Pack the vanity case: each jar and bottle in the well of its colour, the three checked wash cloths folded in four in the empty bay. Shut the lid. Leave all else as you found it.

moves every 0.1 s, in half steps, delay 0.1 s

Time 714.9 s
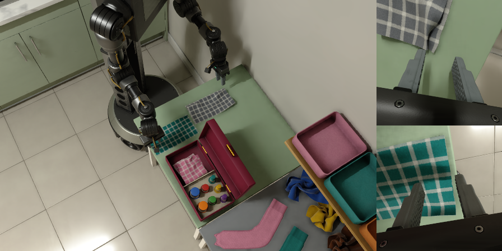C567 R477933409504600503415505448042e439872475 L563927495516595474451531581036e514871575

R497516508
R498516506
R499514504
R501510503
R500508500
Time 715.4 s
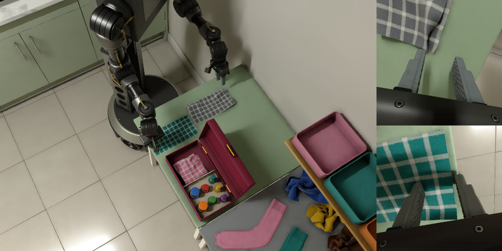C567 R476937410504600503415505448042e440872477 L563927495516595474451531581036e514871575

R498508499
R500508500
R500506500
R500504500
hold
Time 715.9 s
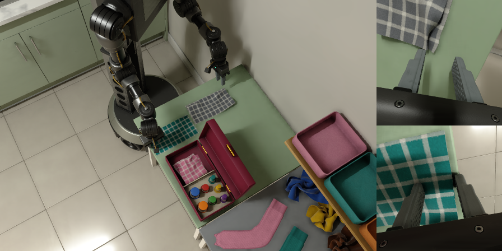C567 R476939410504600503415505448042e442872478 L563927495516595474451531581036e514871575

hold
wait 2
R500502500501500498495
R502502501
R505500503501500498490
R507500505
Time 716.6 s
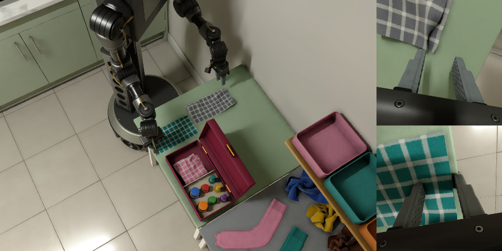C567 R476939410505600503415506448033e442872478 L563927495516595474451531581036e514871575

R505500503501500498494
R505500503
R505500503501500498495
R507500505
R505500503501500498494
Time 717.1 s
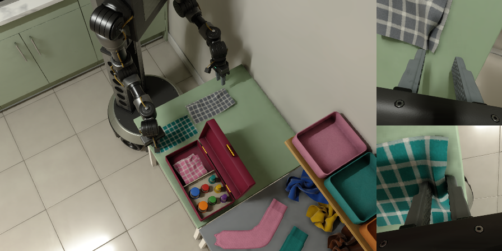C567 R477939411506600504415507448022e443872479 L563927495516595474451531581036e514871575

R506500502
R506500502501500498495
R505500503
R505500503501500498497
R503500502
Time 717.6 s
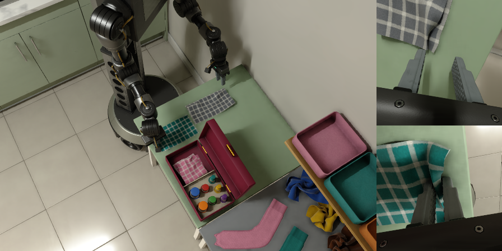C567 R479939412507600505415509448007e445872479 L563927495516595474451531581036e514871575

R505500503501500498495
hold
R505500503
hold
hold
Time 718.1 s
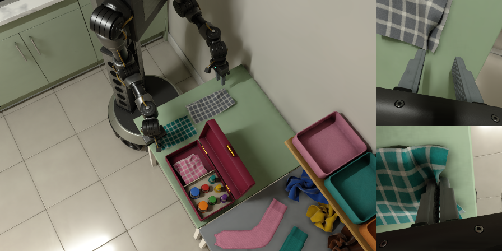C567 R480939413508600505415510448004e446872480 L563927495516595474451531581036e514871575

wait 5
R500498500
R500496500
R500494500
R500492500
R500490500
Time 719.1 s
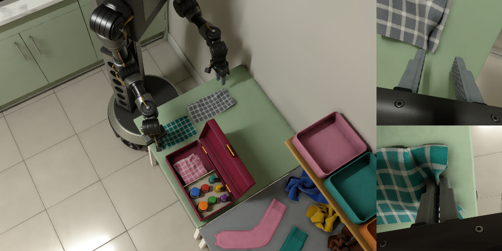C567 R480939413508600505415510448004e445872480 L563927495516595474451531581036e514871575

R499488502
R500488500499500502500
R500486500498500503500
R500484500498498503500
R499484502498500503500
